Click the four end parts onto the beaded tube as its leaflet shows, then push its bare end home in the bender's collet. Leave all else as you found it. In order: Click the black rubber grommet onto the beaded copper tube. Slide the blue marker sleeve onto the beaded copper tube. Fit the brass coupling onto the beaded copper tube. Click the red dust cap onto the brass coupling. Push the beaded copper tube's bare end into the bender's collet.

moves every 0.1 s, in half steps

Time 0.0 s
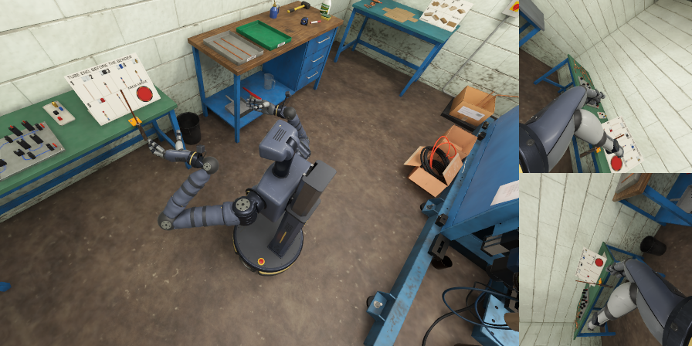C556 R507700500406483470466532589096t515488623i521606624m504606625r487607622l472604602e598770501 L418672404445486583584500555096t515512623i521394624m504394625r487393622l472396602e422732339

hold
hold
Li501500500r500511501l500502501
Li502500500m501500500r500542494l502524507
Li502500500m502500500r502563467l506554496
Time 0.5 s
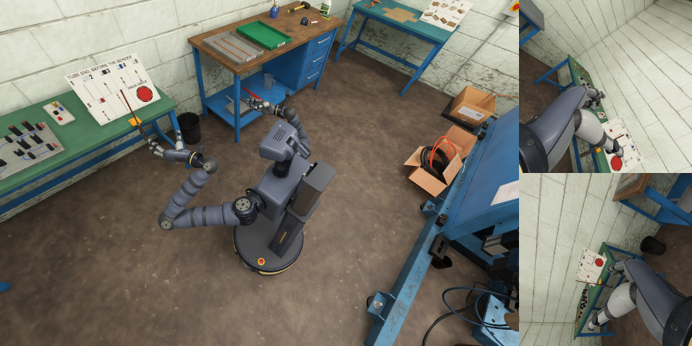C556 R507700500406483470466532589096t515488623i521606624m504606625r487607622l472604602e598770501 L418672404445486583584500555096t515512623i523395624m505394625r487425619l473413608e422732339

Lr503549448l507560468
Lr502521458l505536455
Ll501509466
Ll500499485
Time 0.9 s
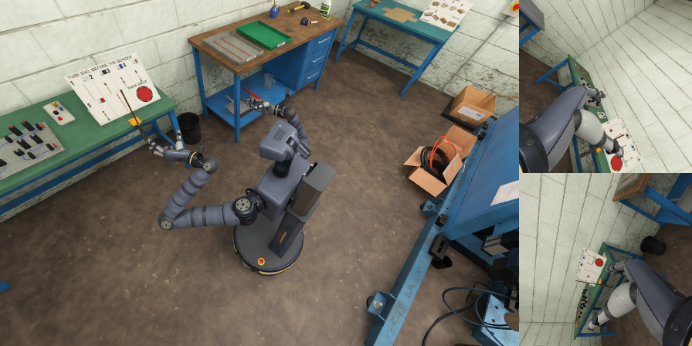C556 R507700500406483470466532589096t515488623i521606624m504606625r487607622l472604602e598770501 L418672404445486583584500555096t515512623i523394624m506394625r490461570l478462563e422732339

Lr500500498
R500498500 L500498500r500500498
R500490500e500490500 L500490500r500500498l500500498e500492500
R500482500e500482500 L500482500r500500498e500482500
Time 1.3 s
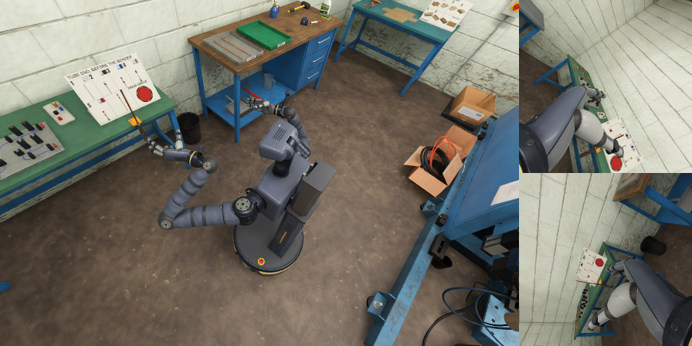C556 R507698501406483470466532589096t515488623i521606624m504606625r487607622l472604602e598769501 L418670404445486583584500555096t515512623i523394624m506394625r490461568l478461560e422731339

R500472500e500474498 L500472500e500472498
R500464500e500466498 L500464500r500499499e500464498
R500456500e500458500 L500456500r500499499e500458500
R502452500e500450504 L502452498e500454502
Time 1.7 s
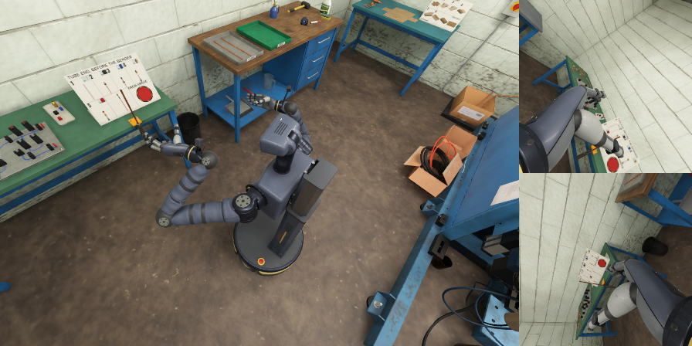C556 R507690500406483470466532589096t515488623i521606624m504606625r487607622l472604602e598762501 L418662404446486583584500555096t515512623i523394624m506394625r490460566l478461559e422724339

R500446500e501444510 L502446498e498450506
R500452500e500450506 L500452500e498454504
R500458500e500458500 L500458500e500460500
R500460498e500462498 L500460500e500460498
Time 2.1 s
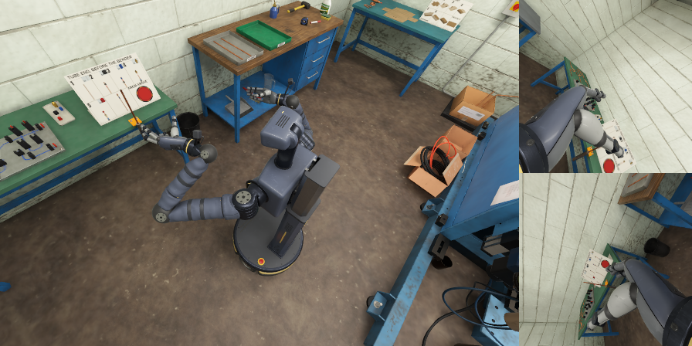C556 R507679501406483470466532589096t515488623i521606624m504606625r487607622l472604602e598751502 L418651404445487583584499555096t515512623i523394624m506394625r490460566l478461559e422714340

R500458498e500458500 L500458500e500458500
R500460500e500462498 L500460500e500460500
R500458500e500460498 L500458500e500458500
R500456500e500458500 L500456500e500456498
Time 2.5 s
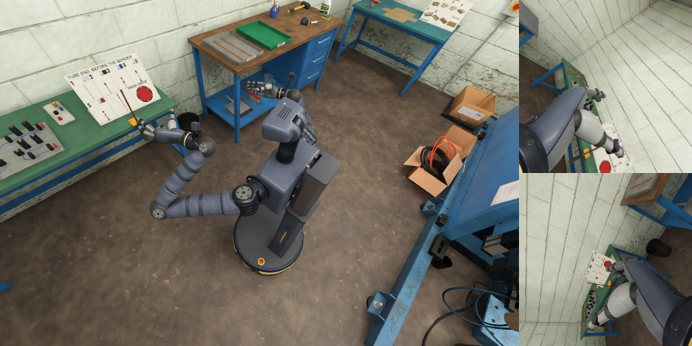C556 R507670500406483470466532589096t515488623i521606624m504606625r487607622l472604602e598742502 L418642404445486583584500555096t515512623i523394624m506394625r490460566l478461559e422705340

R500456500e500456502 L500454498e500456500
R500458500e500458500 L500458498e500458500
R500458500e500458500 L502458500e500458500
R500460500e500460498 L500460500e500458500
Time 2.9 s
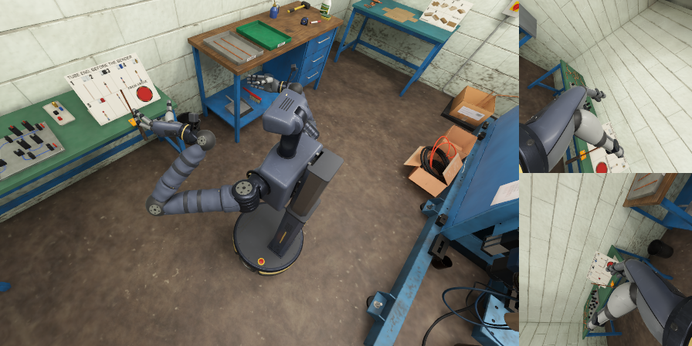C556 R507661500406483470466532589096t515488623i521606624m504606625r487607622l472604602e598733502 L418633404445486583584500555096t515512623i523394624m506394625r490460566l478461559e422695340

R502458500e500460500 L500458500e500458500
R502460500e500462498 L500460500e500460500
R500460500e500460498 L500460500e500460500
R500456500e500456500 L500458500e500458500
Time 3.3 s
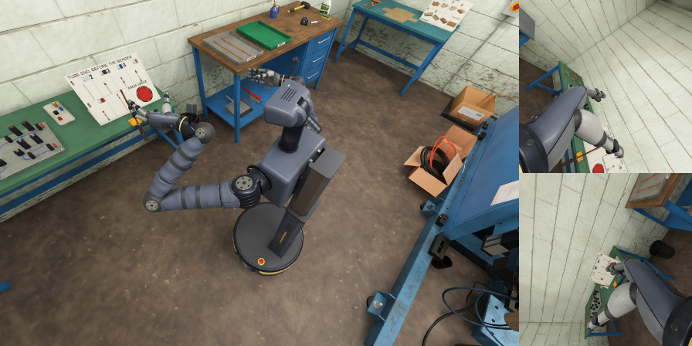C556 R507652501406483470466532589096t515488623i521606624m504606625r487607622l472604602e598724502 L418624404445486583584500555096t515512623i523394624m506394625r490460566l478461559e422686340

R500454500e500454502 L500454500e500456500
R500458500e500458500 L502458500e500458500
R500458498e500458500 L502458500e500458500
R500458498e500458500 L500458500e500458500
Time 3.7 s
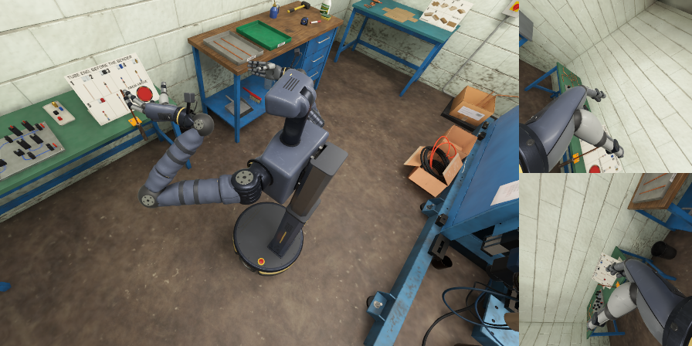C556 R507643500406483470466532589096t515488623i521606624m504606625r487607622l472604602e598714502 L418615404445486583584500555096t515512623i523394624m506394625r490460566l478461559e422677340

R500458500e500458500 L500458500e500458500
R500460500e500462498 L500460500e500460498
R500466500e500468494 L500466500e502464494
R500474500e501476490 L500474498e501470492
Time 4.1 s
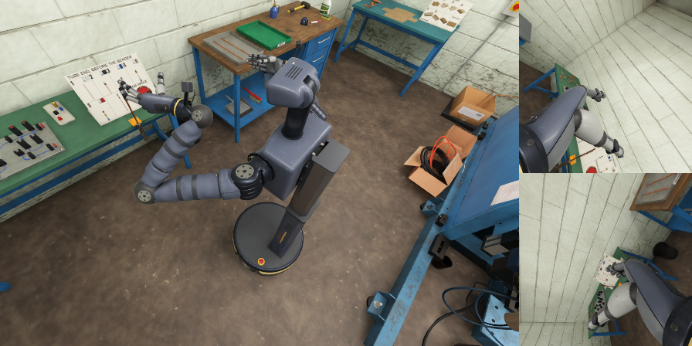C556 R507635500406483470466532589096t515488623i521606624m504606625r487607622l472604602e598706501 L418607404445486583584500555096t515512623i523394624m506394625r490460566l478461559e422668340

R500482500e502484494 L500482498e502480496
hold
R500498500
hold
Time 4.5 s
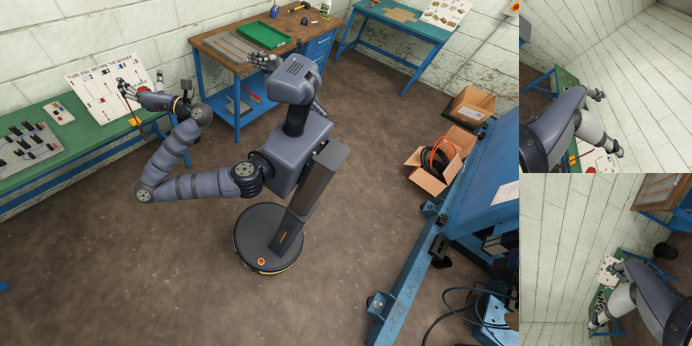C556 R507633500406483470466532589096t515488623i521606624m504606625r487607622l472604602e599704501 L418605404445486583584500555096t515512623i523394624m506394625r490460566l478461559e422666339

hold
hold
R500502502512496497500 L488510503494504498500t500498501i500504501m500502500
R500506504526492494500 L473522510486508495500t500490501i500514501m500511500
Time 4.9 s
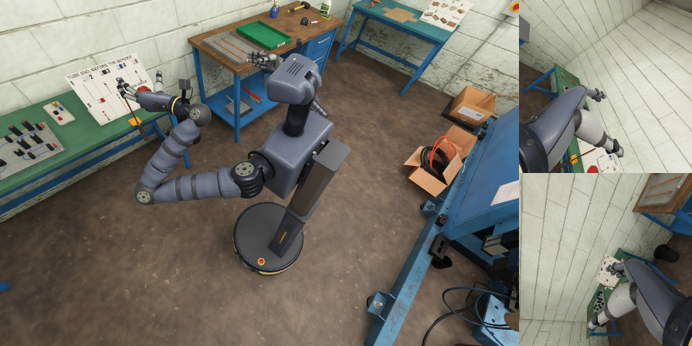C556 R507634501406487468465527590096t515488623i521606624m504606625r487607622l472604602e599704500 L416607405447490584585500553096t515511624i523398625m506395625r490460566l478461559e422667338

R498510504539488489500 L455536513478514493500t500489501i500514501m500512500
R496512504549484489500 L445548516471518492500t500487501i501511500m500512500
R496512506555484488500 L441554512467518490500t500488500i501511500m500512500e520518433
R499514508555484486500 L442558508467518490500t500488500i500511500m500512500
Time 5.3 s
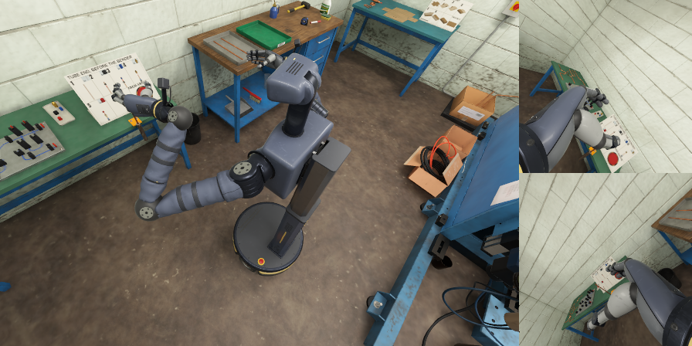C556 R507637501410509456456497590096t515488623i521606624m504606625r487607622l472604602e602704499 L405618408458512590591505542065t515494625i524416626m506413625r490460566l478461559e426672327

R501518510555484486500 L448560501469518490500t500489500i500511500m500512500
R503526512555482486500 L452564495471516492500t500489500i500512500m500512500
R505532516555482486500 L453566487473516492500t500490500i500505500m500511500
R507534520557484486500 L455568483473516492500t500492500i500505500m500505500
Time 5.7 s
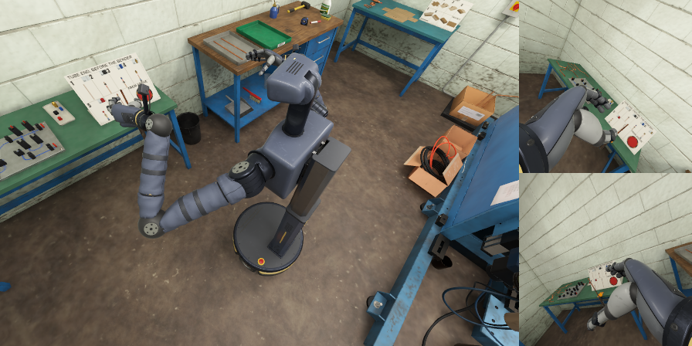C556 R508644505419536454443467575096t515488623i521606624m504606625r487607622l472604602e605703498 L395633407471533590596506528038t515481625i524427626m506427625r490460566l478461559e431674313

R509536519557484486500 L459568479474514494500t500497500m500503500
R511536521555484486500 L462568476476514494500t500501500e532484440
R512538525555482486500 L466568472475514492500t500494499i499504499m500505499r500500499
R514540527557482486500 L470568470476514494500t500498500i500500499m501500500r500500499
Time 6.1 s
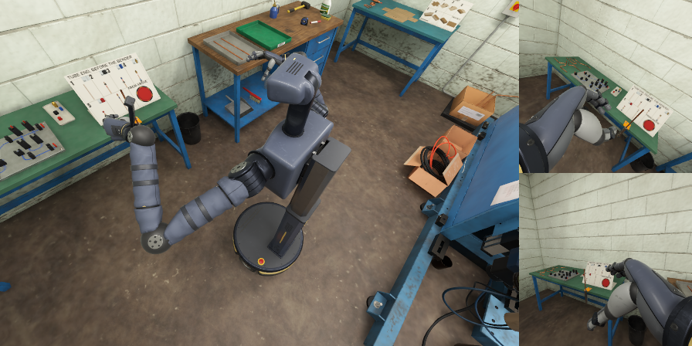C556 R510654510429561465431447549096t515488623i521606624m504606625r487607622l472604602e606702498 L387649401483551584598505517030t515477624i523431625m506431625r490460566l478461559e438671301

R516544533557482486500 L472568468478512493500i500499500r500499500
R517546539555484486500 L474570464480512493500r500500501
R519548541555484486500 L476568464480512493500
R519546539555484486500 L478566463478512493500
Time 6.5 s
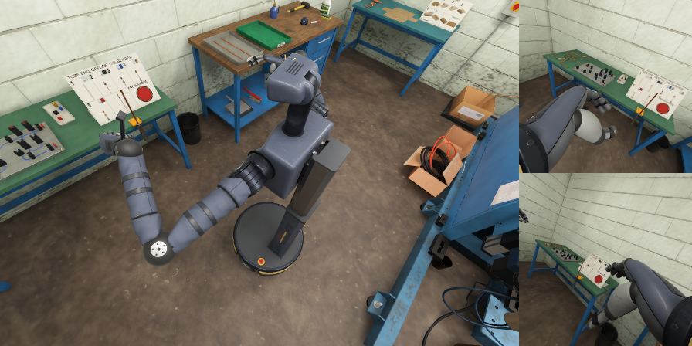C556 R514664519438578486421440515096t515488623i521606624m504606625r487607622l472604602e607702498 L382665393494565576600502507033t515477625i524429625m507429625r490460566l478461559e445664291

R514538531545486489500 L482554471482510495500
R510528523532490492500 L487538479488506497500
R505514512516494495500 L493520488
R502504504506498498500 L498508496
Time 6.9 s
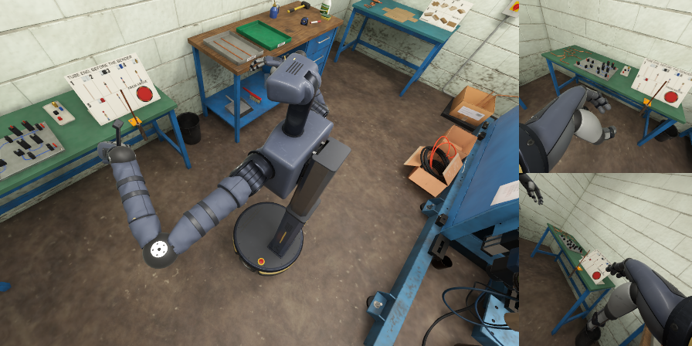C556 R516670524443582498418443498096t515488623i521606624m504606625r487607622l472604602e607702498 L380672389498570571600500503033t515477625i524429625m507429625r490460567l478461559e447659289

L500500500498500500500
hold
hold
hold
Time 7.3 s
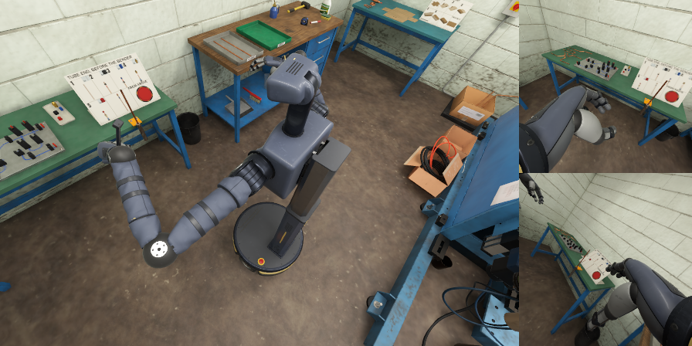C556 R516670524443582499418443498096t515488623i521606624m504606625r487607622l472604602e607702498 L380672389498571571600500502033t515477625i524429625m507429625r490460567l478461559e447660289

B502500504
B506500511
B511500520
L496504500 B516500528
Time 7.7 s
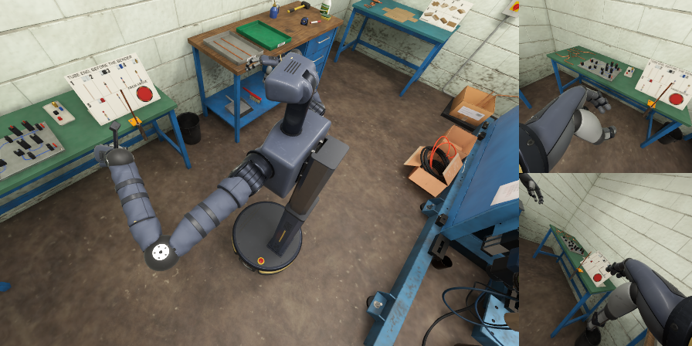C556 R508669524443582496418443495096t515488623i521606624m504606625r487607622l472604602e602702501 L378672384495571571600500507033t515477625i524429625m507429625r490460567l478461559e448660288

L496504498 B521501536
R496500500 B525501543
B528501549
B532502555
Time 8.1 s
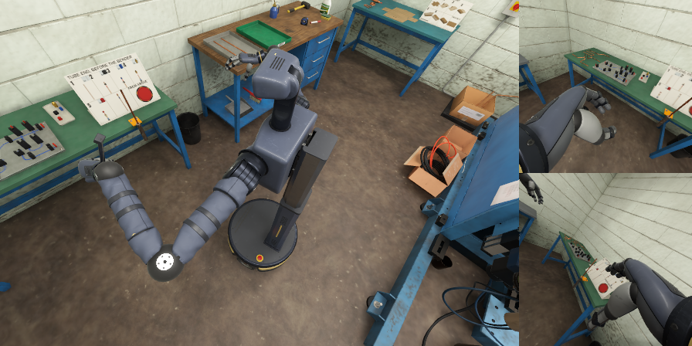C556 R480669523444582489420443484096t515488623i521606624m504606625r487607622l472604602e578702512 L370672367486571569598500520033t515477625i524429625m507429625r490460567l478461559e452659281

R498500500 L500500498 B535502562
B538502566
R496500498 L498502498 B541503570
B544503575
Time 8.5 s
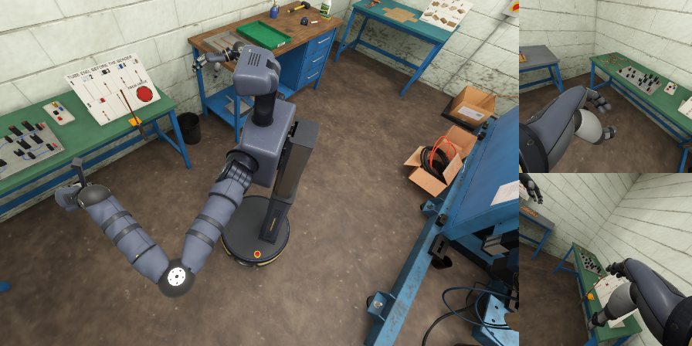C556 R438669514448582477425443467096t515488623i521606624m504606625r487607622l472604602e538702524 L363672338472571565592500540033t515477625i524429625m507429625r490460567l478461559e461659272

B545503577
B546503580
B547504583
L502500496 B548504583
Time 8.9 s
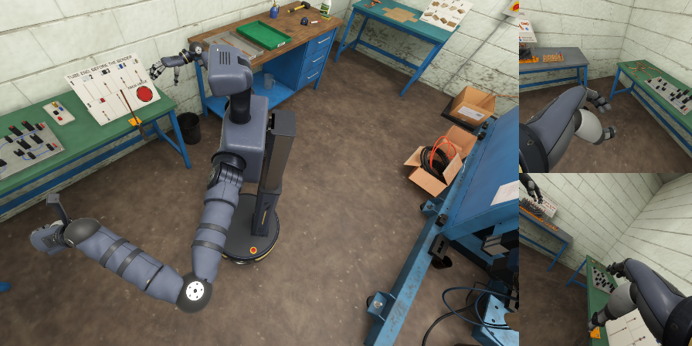C556 R391670493455582465435443450096t515488623i521606624m504606625r487607622l472604602e487702527 L362672304457571556579500561033t515477625i524429625m507429625r490460567l478461559e473659263

B548504582
B548504581
B547504580
B545504577
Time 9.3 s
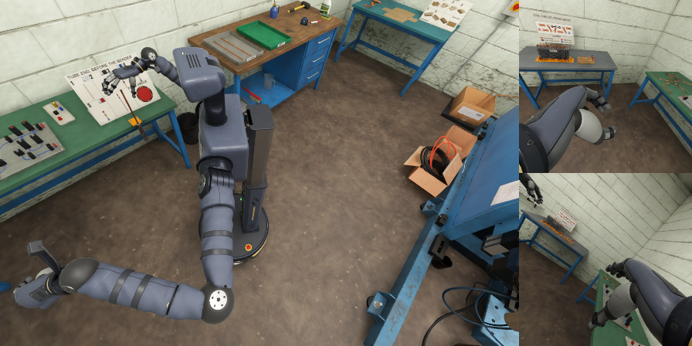C556 R351670460465582455449443435096t515488623i521606624m504606625r487607622l472604602e435702516 L369672269444571543562500579033t515477625i524429625m507429625r490460567l478461559e488658258

B543504574
L502498500 B541503570
B538503565
B535503560
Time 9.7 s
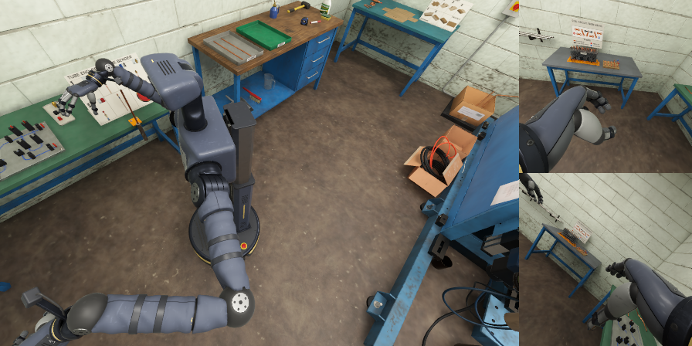C556 R324670425475582449464443426096t515488623i521606624m504606625r487607622l472604602e394702498 L382672243436571531544500590033t515477625i524429625m507429625r490460567l478461559e501659257

B532502555
B529502547
L500500502 B525502542
R502500504 B521501535
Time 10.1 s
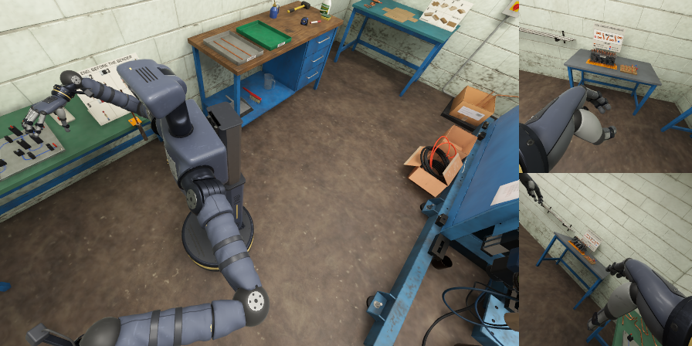C556 R311670399483582446475443422096t515488623i521606624m504606625r487607622l472604602e367702479 L394672226433571521530500595033t515477625i524429625m507429625r490460567l478461559e510659257

B516501527
B511501520
B507501514
R502498504 L500498504
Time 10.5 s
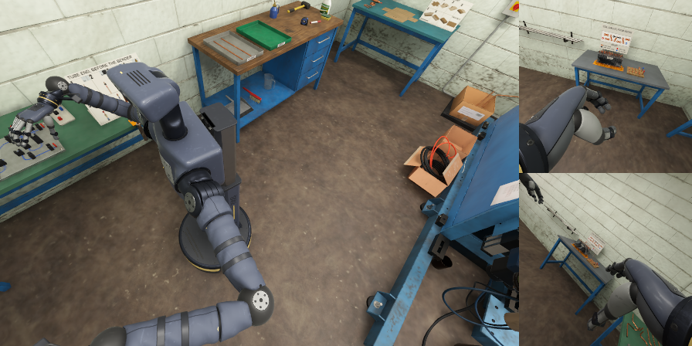C556 R307670389486582445479443421096t515488623i521606624m504606625r487607622l472604602e357702470 L398672221432571518526500597033t515477625i524429625m507429625r490460567l478461559e513659258

B502501499
B505501491
B509501484
B513501475
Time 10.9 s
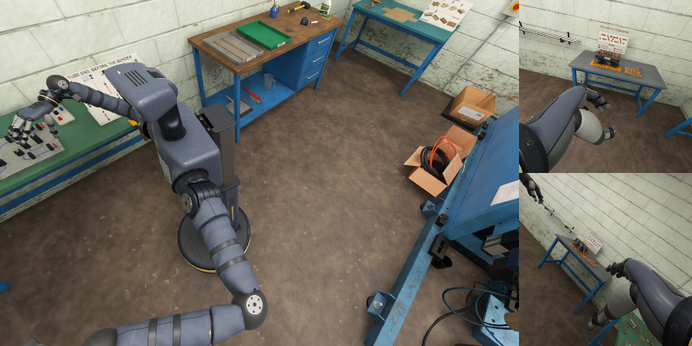C556 R305669392484582445477443421096t515488623i521606624m504606625r487607622l472604602e357702471 L391672221432571520528500596033t515477625i524429625m507429625r490460567l478461559e508660255

R498502500 L494502498 B517500467
R498500502 B520500459
R498500502 B523500452
L498500502 B527499446
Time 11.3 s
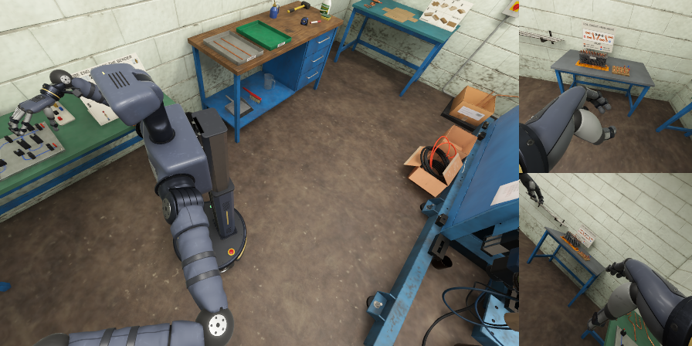C556 R299669403478582447468443424096t515488623i521606624m504606625r487607622l472604602e359702475 L366672224435571527538500592033t515477625i524429625m507429625r490460567l478461559e488661246

B530499438
R498502502 B533498432
L496500500500502500500 B536498427
B538497423
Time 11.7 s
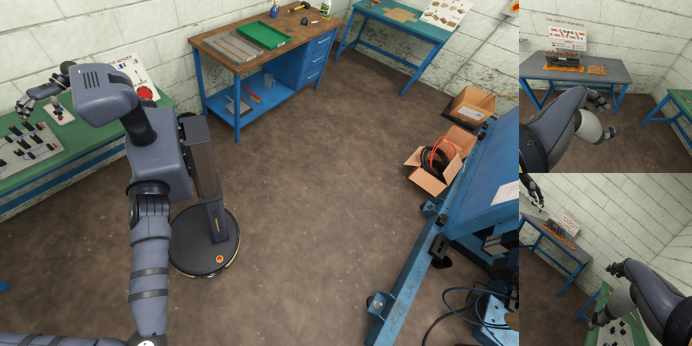C556 R293669424469582452455443431096t515488623i521606624m504606625r487607622l472604602e364702483 L325672235441571539555500583033t515477625i524429625m507429625r490460567l478461559e451661235

B540496420
B542496417
B544496416
R498500502500502500500 B545495415
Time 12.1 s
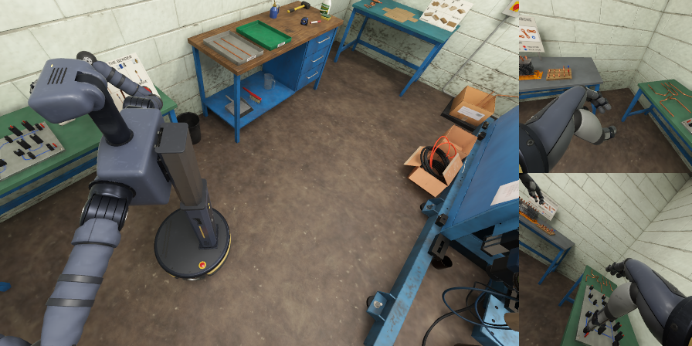C556 R290669452458582461440443444096t515488623i521606624m504606625r487607622l472604602e374702492 L277672261452571552574500568033t515477625i524429625m507429625r490460567l478461559e400661230

B546495413
L500498504 B547495414
B547495415
B547495415
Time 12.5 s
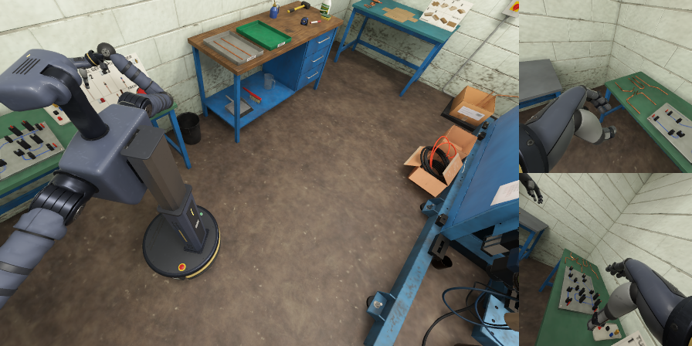C556 R296669482449582474427443462096t515488623i521606624m504606625r487607622l472604602e387702499 L233672301467571563589500546033t515477625i524429625m507429625r490460567l478461559e344662240

B547495416
B547495418
B546495420
B545495423
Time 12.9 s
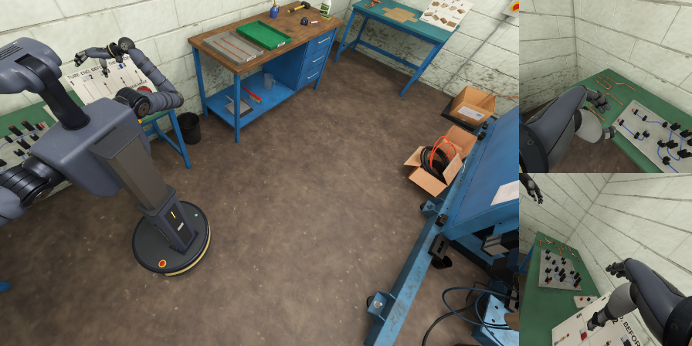C556 R308669510444582487420443482096t515488623i521606624m504606625r487607622l472604602e400702503 L201672351484571569598500522033t515477625i524429625m507429625r490460567l478461559e293662263

B543496426
B541496430
B539496432
B537496435
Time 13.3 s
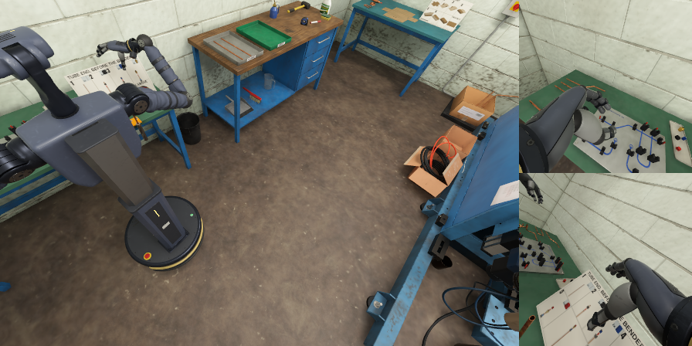C556 R323669531443582500418443500096t515488623i521606624m504606625r487607622l472604602e412702503 L185672399500571571600500500033t515477625i524429625m507429625r490460567l478461559e253662294

B534497440
L502500498 B532497446
B529497451
R500500498 B526498457
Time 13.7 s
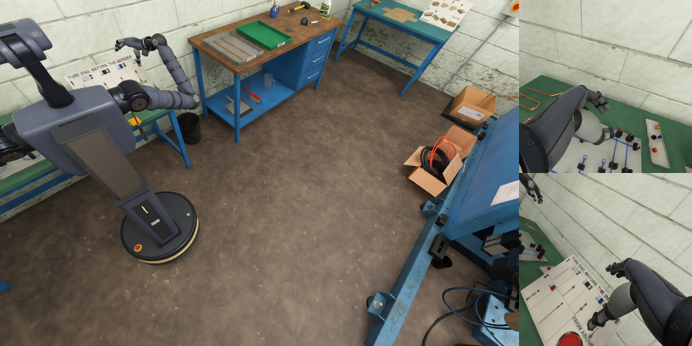C556 R339670544444582510419443514096t515488623i521606624m504606625r487607622l472604602e422702501 L179672438512571570598500483033t515477625i524429625m507429625r490460567l478461559e228661324

B522498465
B519498470
L500498496 B516498475
R500498498 B512498482
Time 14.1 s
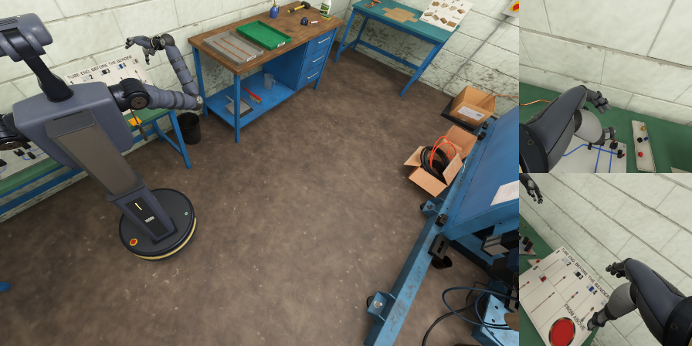C556 R348670551445582515421443522096t515488623i521606624m504606625r487607622l472604602e428702500 L179672461519571568596500473033t515477625i524429625m507429625r490460567l478461559e215661344

R500498498500498500500 L500498496500498500500 B508499488
R500498496 B504499493
R500498496
R500498498
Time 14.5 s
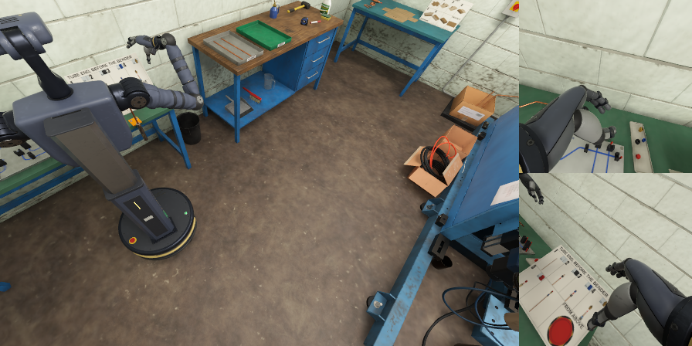C556 R349670552445582515421443522096t515488623i521606624m504606625r487607622l472604602e428702500 L179672463519571568596500473033t515477625i524429625m507429625r490460567l478461559e213661348

hold
hold
hold
hold
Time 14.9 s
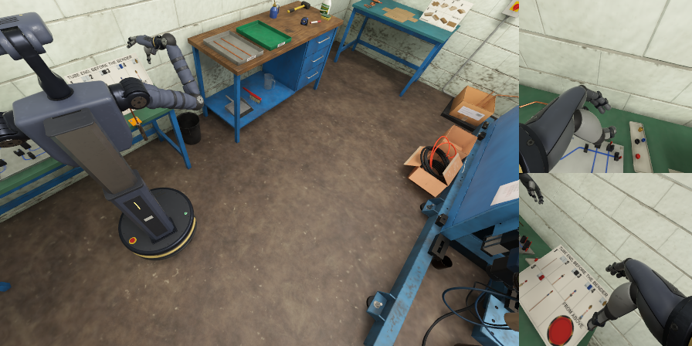C556 R349670552445582516421443523096t515488623i521606624m504606625r487607622l472604602e428702500 L179672464519571568596500473033t515477625i524429625m507429625r490460567l478461559e213661349

L500500498
hold
hold
hold
L503518516498508502500 B500500500
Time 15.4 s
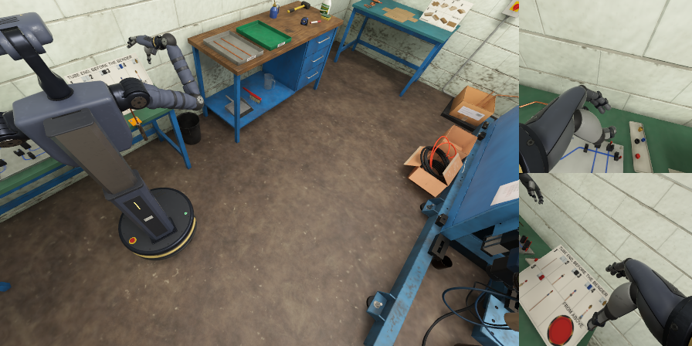C556 R349669552445582516421443523096t515488623i521606624m504606625r487607622l472604602e429702500 L179672464519571568596500472033t515477625i524429625m507429625r490460567l478461559e213660349

L508538532494516504500
L511560551490524507500
L514572565491530511500
L519582573489534511500
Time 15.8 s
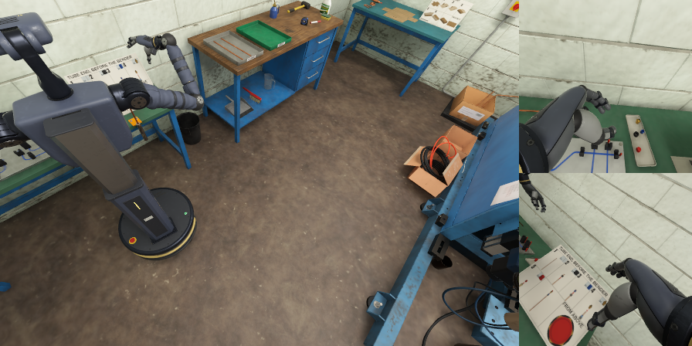C556 R349669552445582516421443523096t515488623i521606624m504606625r487607622l472604602e429702500 L182684474527576560590503456033t515477625i524429625m507429625r490460567l478461559e210676360

L521582571489534511500
L521580571489534511500
L519580571489534513500
L519582571491534513500
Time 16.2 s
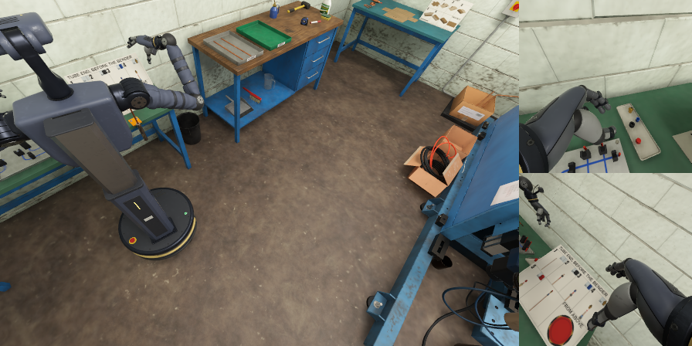C556 R349669552445582516421443523096t515488623i521606624m504606625r487607622l472604602e429702500 L186702489534583544575504434033t515477625i524429625m507429625r490460567l478461559e209688377

L519582571491534511500
L519582571489534511500
L519582571489534513500
L521582571489534513500
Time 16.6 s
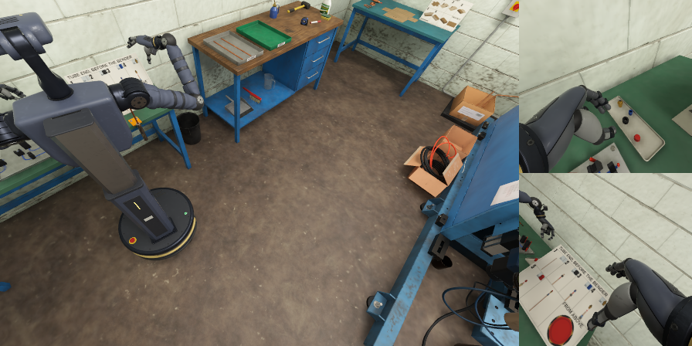C556 R349669552445582516421443523096t515488623i521606624m504606625r487607622l472604602e429702500 L190721504537589528555503416033t515477625i524429625m507429625r490460567l478461559e212695396

L520582569489532511500
L516588555491526509500
L511592539495518508500
L505580518498510506500
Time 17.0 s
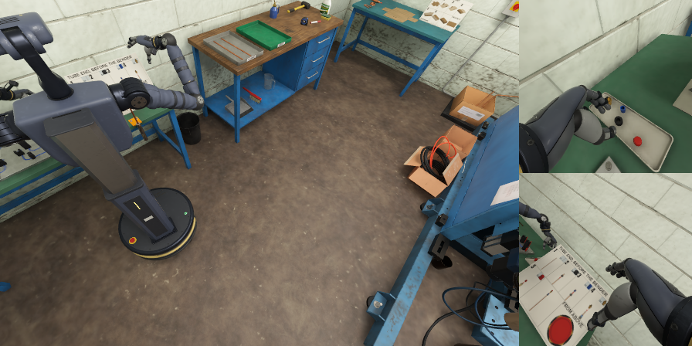C556 R350670552445582516421443523096t515488623i521606624m504606625r487607622l472604602e429702500 L194740516536592514537500407033t515477625i524429625m507429625r490460567l478461559e218698414

L502560504500502502500
L498532498
hold
L500500500
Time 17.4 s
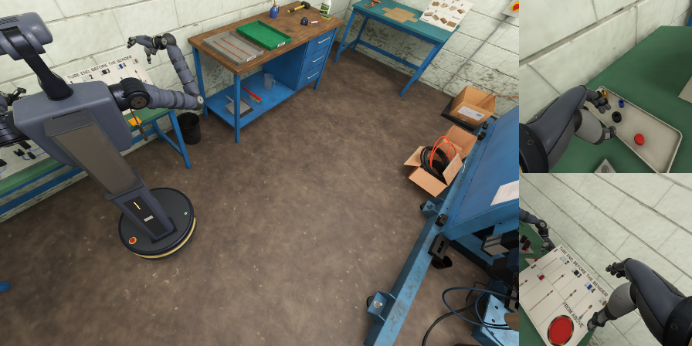C556 R349669552445582516421443523096t515488623i521606624m504606625r487607622l472604602e429702500 L194748516535593513535500407033t515477625i524429625m507429625r490460567l478461559e220700416

hold
L500502500t500499500i500501500m500501500
L505512508
L511526515
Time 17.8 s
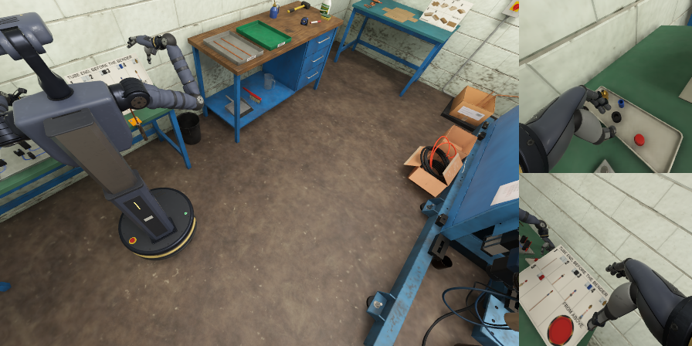C556 R349669552445582516421443523096t515488623i521606624m504606625r487607622l472604602e429702500 L194749517535593514536500407032t515477625i524430625m507430625r490460567l478461559e221700417

L511532519
L511530515
L509524509
L508522503
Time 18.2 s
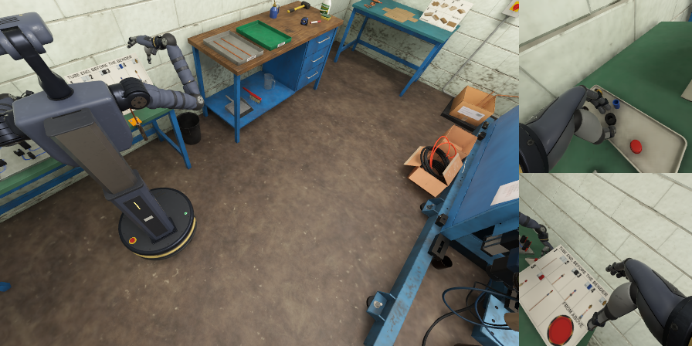C556 R349670552445582516421443523096t515488623i521606624m504606625r487607622l472604602e429702500 L197756520535593513536500407031t515476625i524430625m507430625r490460567l478461559e224702421

hold
L500504500
hold
Lm499500500
Lt500495500i500504500m499504501
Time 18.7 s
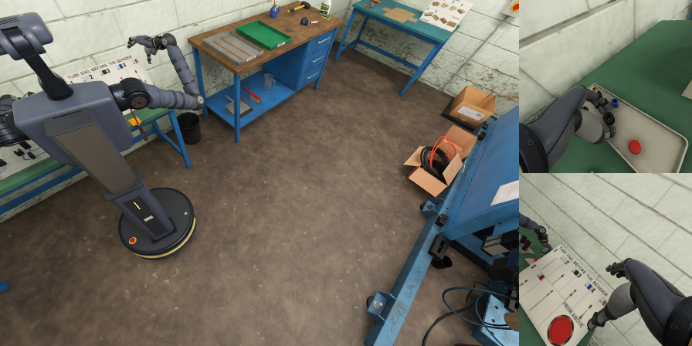C556 R350669552445582516421443523096t515488623i521606624m504606625r487607622l472604602e429702500 L197757521535593514536500407031t515476625i524430625m507430625r490460567l478461559e224702421

Lt500494500i500505500
Lt500494500i500505500m500505500
Lt500495500i500506500m500506500
Lt500495500i500505500m500506500
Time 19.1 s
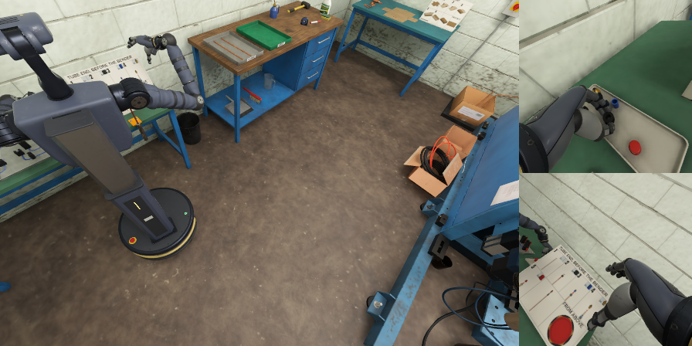C556 R350669552445582516421443523096t515488623i521606624m504606625r487607622l472604602e429702500 L197757521535593514536501407019t515470625i524436626m506435625r490460567l478461559e224702421

Lt500500499i500501500m500505500
Lt500495498i499503499m500501499r500500499
Lt501489497i499505498m500502498r500500497l501499498
Lt501485496i499506498m499504498
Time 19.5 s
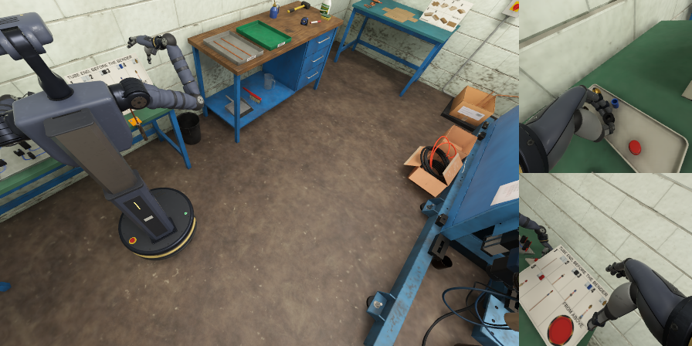C556 R350669552445582516421443523096t515488623i521606624m504606625r487607622l472604602e429702500 L197757521535593514536501407017t515470624i524438626m507437625r490460565l479461559e224702421

Lr500500497l501499497
Lt501488496i499506498m500505498r500500497
Lt501489497r500500497l500500498
Li499507498r500500497l500500498
